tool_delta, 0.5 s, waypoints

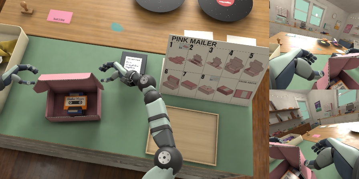R -126 924 452, -89 43 -14, -15 0 99, 39, tips 13 13 105, 18 66 105, 3 65 105, -11 66 102. L -406 922 440, 90 43 -6, -7 0 -100, 40, tips 12 -13 104, 18 -65 105, 4 -65 106, -11 -66 102. Base. Camera 1100, 1 92 38, 100 -1 0

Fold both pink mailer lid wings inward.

R510490520510500495501t500500500i500500500m500499500 L511510522490500505501t500499500i500500500m500500500r500501500 B500500500
